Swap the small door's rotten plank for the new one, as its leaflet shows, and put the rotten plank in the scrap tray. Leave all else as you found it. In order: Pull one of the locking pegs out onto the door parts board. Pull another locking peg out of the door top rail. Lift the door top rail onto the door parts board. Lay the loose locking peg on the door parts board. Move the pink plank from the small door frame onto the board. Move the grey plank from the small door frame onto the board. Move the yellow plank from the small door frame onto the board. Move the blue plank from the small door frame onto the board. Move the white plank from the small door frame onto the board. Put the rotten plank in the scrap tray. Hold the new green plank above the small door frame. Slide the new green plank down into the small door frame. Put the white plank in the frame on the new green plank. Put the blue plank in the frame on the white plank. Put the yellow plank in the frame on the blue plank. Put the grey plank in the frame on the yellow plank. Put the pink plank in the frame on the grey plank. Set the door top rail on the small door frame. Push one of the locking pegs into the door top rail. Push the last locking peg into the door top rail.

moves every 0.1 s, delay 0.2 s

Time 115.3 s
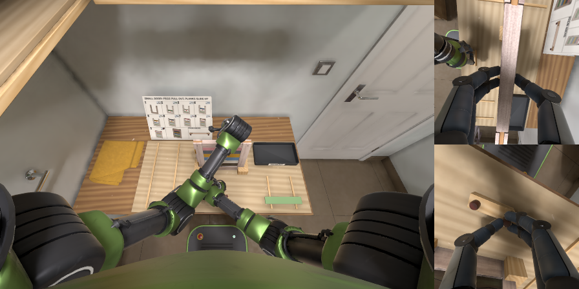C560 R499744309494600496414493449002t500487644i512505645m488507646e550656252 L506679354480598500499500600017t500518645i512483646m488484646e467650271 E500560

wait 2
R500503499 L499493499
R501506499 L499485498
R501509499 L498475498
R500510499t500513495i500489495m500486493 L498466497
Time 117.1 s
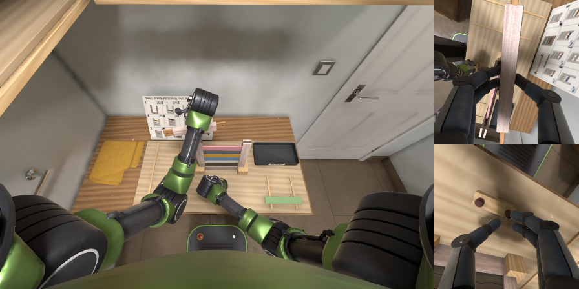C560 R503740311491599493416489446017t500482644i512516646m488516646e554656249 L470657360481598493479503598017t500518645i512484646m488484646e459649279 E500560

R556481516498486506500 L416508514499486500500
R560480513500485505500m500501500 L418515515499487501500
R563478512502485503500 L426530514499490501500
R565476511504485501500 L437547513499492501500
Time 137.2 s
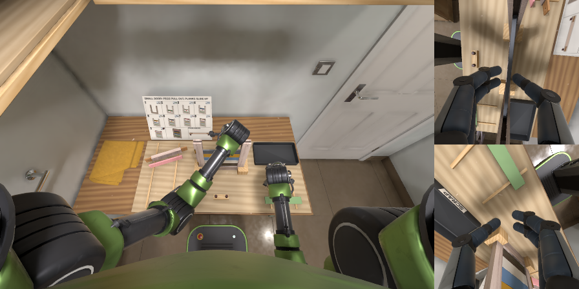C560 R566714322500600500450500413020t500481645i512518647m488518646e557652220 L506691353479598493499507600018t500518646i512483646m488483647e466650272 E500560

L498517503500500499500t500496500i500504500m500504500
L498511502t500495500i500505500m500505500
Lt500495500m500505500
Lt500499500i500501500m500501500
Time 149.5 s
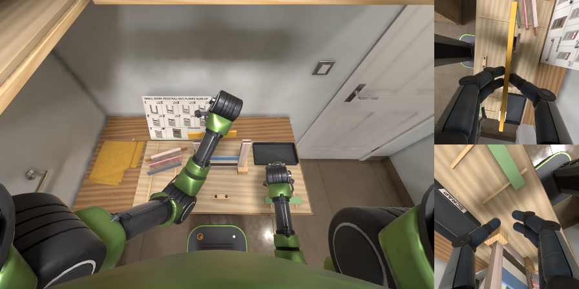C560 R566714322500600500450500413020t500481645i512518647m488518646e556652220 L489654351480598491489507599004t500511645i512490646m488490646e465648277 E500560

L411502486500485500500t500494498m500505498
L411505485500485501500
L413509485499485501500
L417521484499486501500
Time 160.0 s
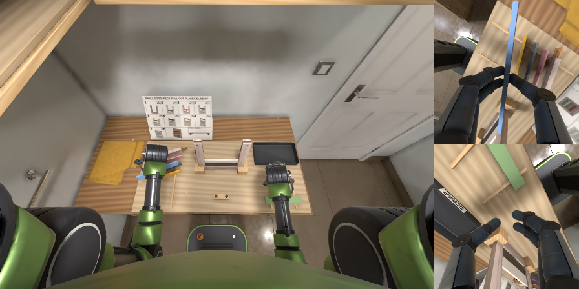C560 R566714322500600500450500413020t500481645i512518647m488518646e557652221 L426712328484598484457507590003t500510644i512490646m488490646e447655235 E500560

L487579489501503500500
L490568491
L493554495
L497541497501501500500
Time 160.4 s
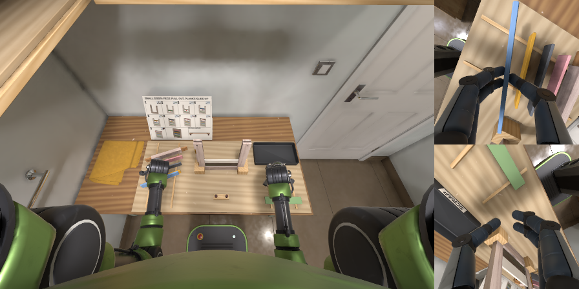C560 R566714322500600500450500413020t500481645i512518647m488518646e557652221 L422734326484598485459507591003t500510644i512490646m488490646e448655235 E500560

L499530499
L500523500
L500514500
L500507500
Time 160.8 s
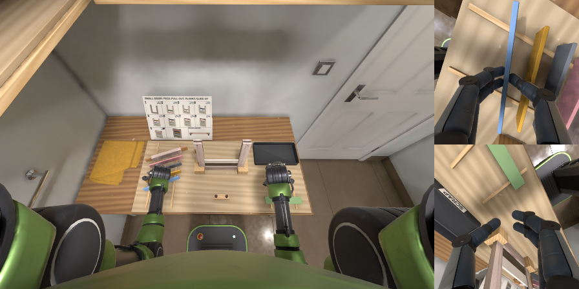C560 R566714322500600500450500413020t500481645i512518647m488518646e557652221 L421746325484598485459507591003t500510644i512490646m488490646e447656238 E500560

hold
Lt500491496i500509496m500507497
hold
hold
L500501499m500508497
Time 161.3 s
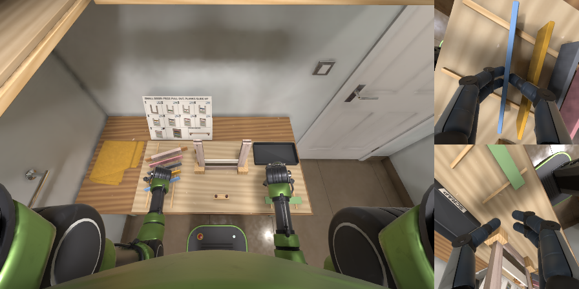C560 R566714322500600500450500413020t500481645i512518647m488518646e557652221 L421747326484598486460507591003t500510644i512490646m488490646e447656239 E500560

L499502499t500493497i500507497m500506498
L499501500t500498499i500502499m500502499
Lt500501500i500499500m500499500
Lt500502500i500498500m500498500
L500498499t500503500i500497500m500497500
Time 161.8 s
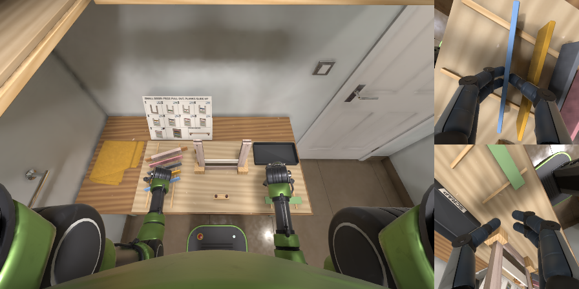C560 R566714322500600500450500413020t500481645i512518647m488518646e557652221 L421748326484598486460507591005t500511644i512490646m488489646e447656240 E500560

L501492499t500503500i500496500m500496500
L501483499t500503500i500496500m500497500
L500468498t500503500i500497500m500498500
L501454498t500503501i500498500m500498500
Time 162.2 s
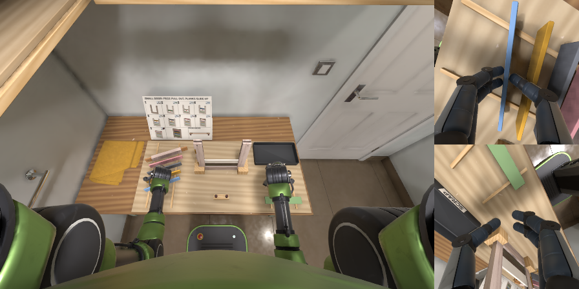C560 R566714322500600500450500413020t500481645i512518647m488518646e557652221 L421746326484598486459507591012t500515645i512485646m488485646e447656239 E500560

L510448498
L525449497i500499500
L547458498
L567468497
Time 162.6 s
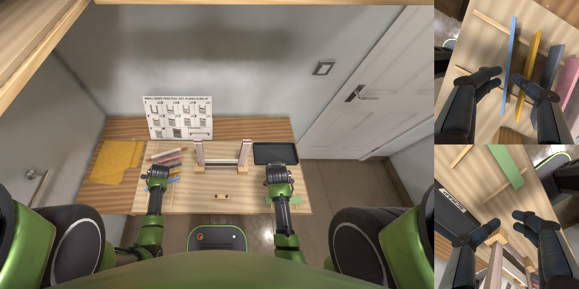C560 R566714322500600500450500413020t500481645i512518647m488518646e557652221 L424732326484598486460506591017t500518645i512484647m488483646e448655234 E500560

L581474497499502500500
L587477497500503500500
L590479499500507500500
L591482501500510499500
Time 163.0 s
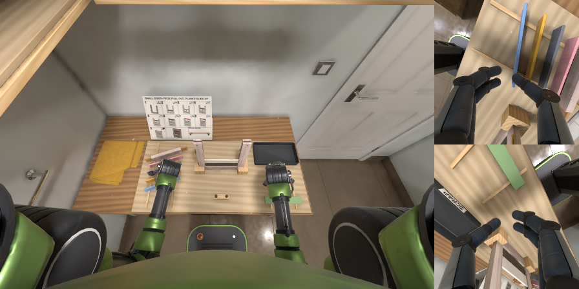C560 R566714322500600500450500413020t500481645i512518647m488518646e557652221 L445723325483598486461506592017t500518646i512483647m488483646e444655233 E500560

L592485503499514499500
L592485505499517499500
L591484505499519499500
L589483506499520499500
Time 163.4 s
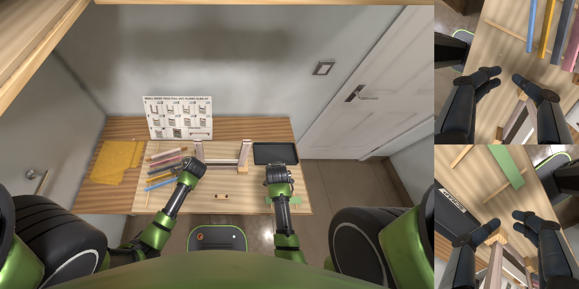C560 R566714322500600500450500413020t500481645i512518647m488518646e557652221 L472718327481597488473506596017t500518646i512483647m488483646e445656242 E500560

L582485514500519499500
L571488526500516499500
L551491544500512499500
L532495558
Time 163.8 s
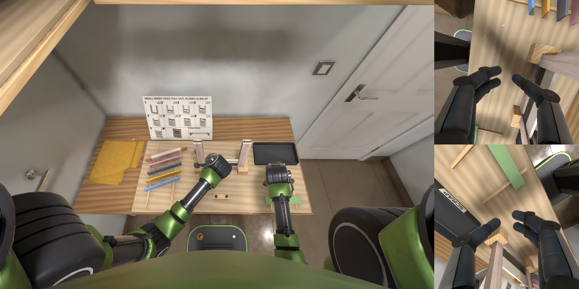C560 R566714322500600500450500413020t500481645i512518647m488518646e557652221 L495713330479597492490506599017t500518646i512483647m488483646e453655253 E500560

L516502560
L506510553
L501516535
L499519519
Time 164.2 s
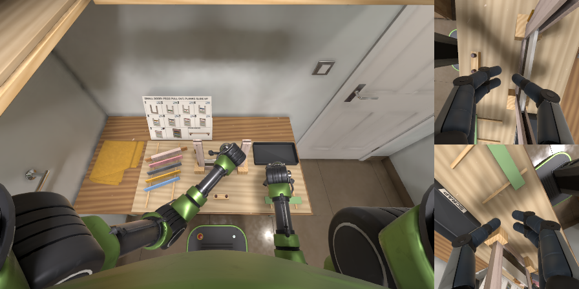C560 R566714322500600500450500413020t500481645i512518647m488518646e556652221 L505713346479597493498507600017t500518646i512483647m488483646e464652267 E500560

L498515507
hold
hold
hold
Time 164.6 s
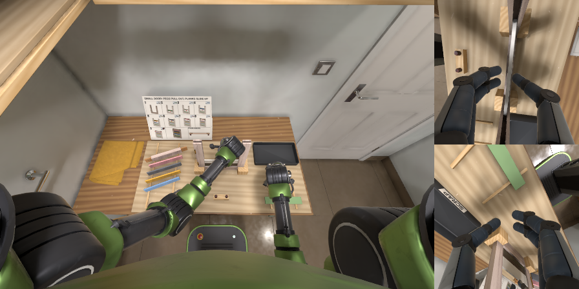C560 R566714321500600500450500413020t500481645i512518647m488518646e557652220 L505718353479598493498507600017t500518646i512483647m488483646e466650271 E500560

hold
hold
L500504500
L501508500
